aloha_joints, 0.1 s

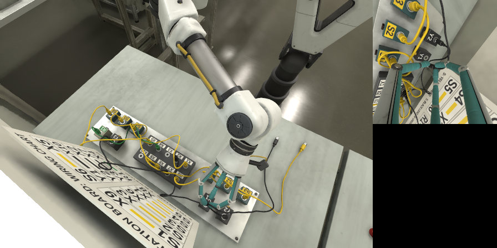R joints 98 34 -104 93 -122 65 -105, 710 -108 114, 61 -5 -79, 78 -9 62, 14, tips 0 -22 200, 8 2 200, -7 7 201. Torso joints 383. Base. Camera 771 -139 688, -40 -22 -89, -46 89 -2
[1.716, 0.592, -1.817, 1.621, -2.129, 1.136, -1.826, 0.08, 0.000, -0.022, 0.200, 0.008, 0.002, 0.200, -0.007, 0.007, 0.201, 0.383, 0.000, 0.000, 0.000]

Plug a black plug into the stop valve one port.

[1.713, 0.602, -1.810, 1.622, -2.121, 1.127, -1.820, 0.00, 0.000, -0.021, 0.200, -0.002, 0.002, 0.197, 0.002, 0.004, 0.198, 0.383, 0.000, 0.000, 0.000]
